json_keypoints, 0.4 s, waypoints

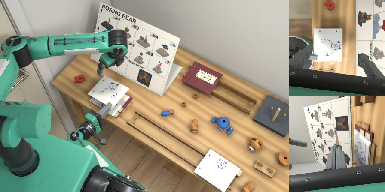R 533 52 74, 96 -27 -1, -3 -7 -100, 1. L 641 75 230, 6 29 -95, 92 -39 -6, 110. Base. Camera -145 -461 1522, 46 23 -86, 38 -92 -4
{"right": {"points": [417.4, 84.8, 75.1, 533.2, 53.1, 84.1, 532.6, 51.6, 63.4]}, "left": {"points": [634.3, 40.1, 344.1, 701.0, 49.8, 225.4, 581.6, 100.5, 233.7]}, "base": [0.0, 0.0, 0.000]}

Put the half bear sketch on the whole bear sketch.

{"right": {"points": [417.1, 84.8, 45.6, 533.1, 53.5, 54.3, 532.3, 52.0, 33.1]}, "left": {"points": [634.2, 40.3, 344.3, 701.0, 49.8, 225.7, 581.6, 100.5, 233.7]}, "base": [0.0, 0.1, 0.000]}
